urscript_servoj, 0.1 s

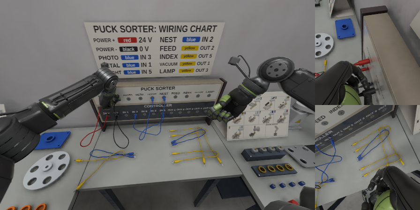R joints 121 90 -95 117 118 -89 106, 351 -298 330, -4 87 -49, 37 -44 -82, 14, tips 17 27 106, 17 67 108, 7 43 74, -10 40 66, -21 40 59. L joints 92 11 -80 65 59 -91 146, 661 44 255, 44 -45 -78, -17 -89 42, 2, tips 17 -34 106, 20 -56 109, 7 -46 62, -10 -43 55, -22 -42 51. Torso joints 474. Base. Head -17 36. Camera 107 -28 609, 77 -24 -59, -29 -96 0
servoj([2.1045, 1.5690, -1.6608, 2.0337, 2.0674, -1.5608, 1.8455]) # right
rq_move(219) # right
set_thumb([0.017, 0.027, 0.106]) # right
set_index([0.017, 0.067, 0.108]) # right
set_middle([0.007, 0.043, 0.074]) # right
set_ring([-0.010, 0.040, 0.066]) # right
set_little([-0.021, 0.040, 0.059]) # right
servoj([1.6002, 0.1938, -1.3981, 1.1329, 1.0307, -1.5938, 2.5547]) # left
rq_move(251) # left
set_thumb([0.017, -0.034, 0.106]) # left
set_index([0.020, -0.056, 0.109]) # left
set_middle([0.007, -0.046, 0.062]) # left
set_ring([-0.010, -0.043, 0.055]) # left
set_little([-0.022, -0.042, 0.051]) # left
set_torso([0.474])
set_base([0.000, 0.000, 0.0000])
set_head([-0.2972, 0.6267])

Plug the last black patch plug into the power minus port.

servoj([2.1036, 1.5684, -1.6615, 2.0318, 2.0672, -1.5604, 1.8441]) # right
rq_move(218) # right
set_thumb([0.017, 0.026, 0.106]) # right
set_middle([0.007, 0.044, 0.073]) # right
set_ring([-0.010, 0.040, 0.065]) # right
servoj([1.6031, 0.1735, -1.3978, 1.0920, 1.0286, -1.5864, 2.5400]) # left
rq_move(255) # left
set_thumb([0.018, -0.042, 0.102]) # left
set_index([0.021, -0.047, 0.103]) # left
set_ring([-0.010, -0.043, 0.056]) # left
